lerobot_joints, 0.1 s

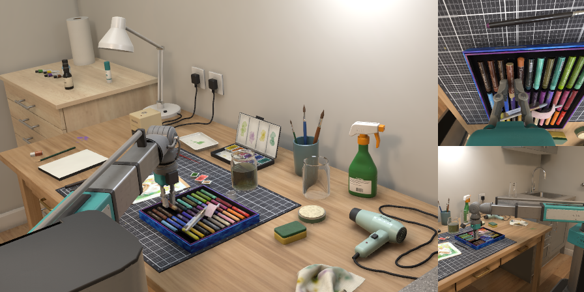R joints 52 133 124 0 -90 128, 499 -583 49, 0 0 -100, 0 -100 0, 10. Torso joints 504. Camera -814 168 826, 75 -54 -38, -61 -79 -7
{"j1.pos": 52.4, "j2.pos": 132.8, "j3.pos": 123.6, "j4.pos": 0.0, "j5.pos": -90.1, "j6.pos": 127.5, "grip.pos": 14, "t1.pos": 504.1}

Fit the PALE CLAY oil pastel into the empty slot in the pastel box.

{"j1.pos": 52.4, "j2.pos": 132.8, "j3.pos": 123.7, "j4.pos": 0.0, "j5.pos": -90.1, "j6.pos": 127.5, "grip.pos": 0, "t1.pos": 497.7}
